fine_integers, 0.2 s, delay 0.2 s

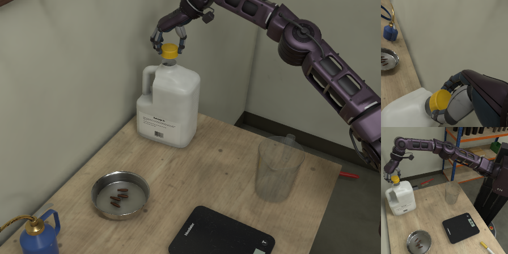R 429 -646 297, 0 0 -100, 97 -25 0, 40, tips 13 12 104, 17 64 105, 3 66 105, -10 60 102, -23 60 92. Camera 730 388 934, -26 -72 -64, -95 30 6
42935,-64581,29722,24800,19267,-14,3973,1268,1241,10443,1741,6378,10542,347,6570,10532,-1020,6027,10230,-2326,5987,9154

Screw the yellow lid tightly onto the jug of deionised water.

42986,-64517,27095,23166,21227,1,2505,1302,3441,9953,1684,5173,10329,390,5735,10336,-1037,5704,10131,-2319,5975,9153
